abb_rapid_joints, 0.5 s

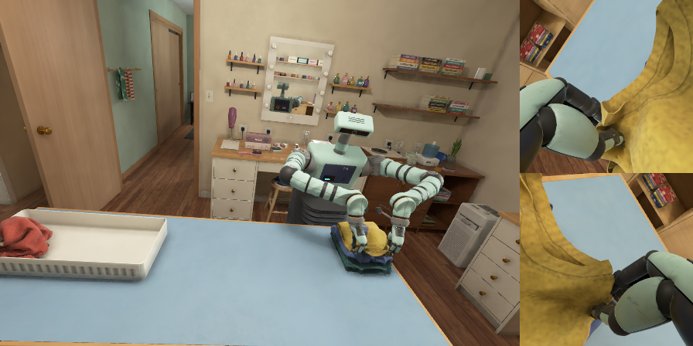R joints 100 49 -79 91 98 -83 80, 600 -84 888, -20 -5 -98, 96 20 -21, 0, tips 13 38 102, 19 47 106, 5 44 105. L joints 106 48 -86 90 101 -77 79, 599 72 888, -21 4 -98, -96 21 21, 0, tips 15 -37 103, 18 -48 106, 4 -39 103. Torso joints 158. Base. Camera 1303 -602 1514, -91 12 -41, 8 99 11
T_ROB_R: MoveAbsJ [100.5,49.4,-78.8,91.0,98.3,-82.8,79.6], vmax, fine, tool0;
T_ROB_R: g_MoveTo 0.0;
T_ROB_R: Set_thumb [13.0,37.9,102.3];
T_ROB_R: Set_index [18.8,46.8,105.8];
T_ROB_R: Set_middle [4.8,43.8,104.6];
T_ROB_L: MoveAbsJ [105.9,48.3,-86.1,90.0,100.5,-77.3,78.9], vmax, fine, tool0;
T_ROB_L: g_MoveTo 0.0;
T_ROB_L: Set_thumb [15.0,-36.7,103.1];
T_ROB_L: Set_index [18.0,-48.0,106.2];
T_ROB_L: Set_middle [3.8,-39.4,102.9];
Set_torso [157.5];
Set_base [0.0,0.0,0.0];

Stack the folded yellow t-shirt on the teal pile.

T_ROB_R: MoveAbsJ [100.0,49.0,-78.8,90.4,97.6,-82.3,79.2], vmax, fine, tool0;
T_ROB_R: g_MoveTo 11.3;
T_ROB_R: Set_thumb [12.9,26.5,104.3];
T_ROB_R: Set_index [17.6,51.3,104.8];
T_ROB_R: Set_middle [3.3,51.8,105.3];
T_ROB_L: MoveAbsJ [105.5,48.0,-86.1,89.6,99.9,-76.8,78.7], vmax, fine, tool0;
T_ROB_L: g_MoveTo 11.1;
T_ROB_L: Set_thumb [12.3,-26.7,104.3];
T_ROB_L: Set_index [18.1,-49.9,105.2];
T_ROB_L: Set_middle [3.4,-52.2,105.5];
Set_base [0.0,0.1,0.0];
